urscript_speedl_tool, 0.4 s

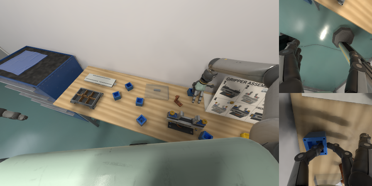R 472 672 457, 0 100 0, -11 0 -99, 3, tips 0 -12 144, 23 91 139, 0 8 146, -23 90 139. L -487 313 107, 0 100 0, 100 0 7, 126, tips 0 76 145, 23 -74 147, 0 -74 147, -23 -74 147. Base. Camera 720, 0 83 56, 100 0 0

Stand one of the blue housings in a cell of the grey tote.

speedl(in_tool([-0.001, 0.001, -0.044, 0.00, 0.00, 0.00]), a=5) # right
rq_move(255) # right
set_thumb([0.000, 0.000, 0.000]) # right
set_index([0.000, -0.011, 0.007]) # right
set_middle([0.000, 0.000, 0.000]) # right
set_ring([0.000, -0.016, 0.008]) # right
speedl(in_tool([0.000, 0.000, 0.000, 0.00, 0.00, 0.00]), a=5) # left
rq_move(0) # left
set_thumb([0.000, 0.000, 0.000]) # left
set_index([0.000, 0.000, 0.000]) # left
set_middle([0.000, 0.000, 0.000]) # left
set_ring([0.000, 0.000, 0.000]) # left
set_base([0.000, 0.000, 0.000])
